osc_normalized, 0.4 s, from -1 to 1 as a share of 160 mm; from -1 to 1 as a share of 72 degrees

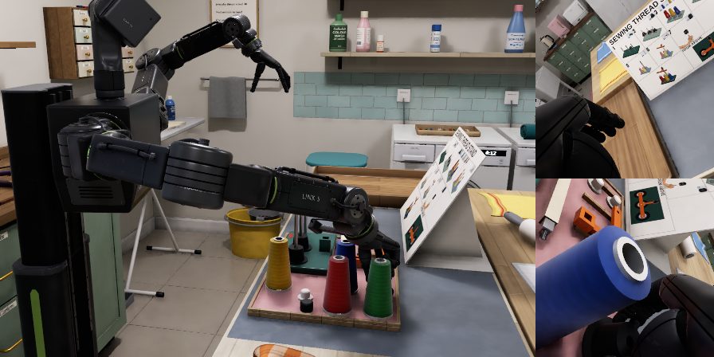R 625 -200 47, 16 -14 -98, 64 76 0, 28, tips 13 20 104, 21 60 105, 5 61 105, -8 34 51, -18 33 46. L 393 412 366, 0 0 -100, -100 0 0, 81, tips 13 10 103, 18 -89 104, 3 -90 105, -11 -90 102, -24 -88 86. Base. Camera 436 -1170 500, -3 97 -25, 100 3 0

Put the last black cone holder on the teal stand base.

[-0.065, 0.127, 0.521, 0.005, 0.006, 0.021, 0.69, 0.000, 0.000, 0.000, 0.000, 0.000, 0.000, 0.000, 0.000, 0.000, 0.000, -0.001, -0.012, -0.001, 0.007, -0.010, 0.000, 0.000, 0.000, 0.000, 0.000, 0.000, -1.00, 0.000, 0.000, 0.000, 0.000, 0.000, 0.000, 0.000, 0.000, 0.000, 0.000, 0.000, 0.000, 0.000, 0.000, 0.000, 0.000, 0.000, 0.000]
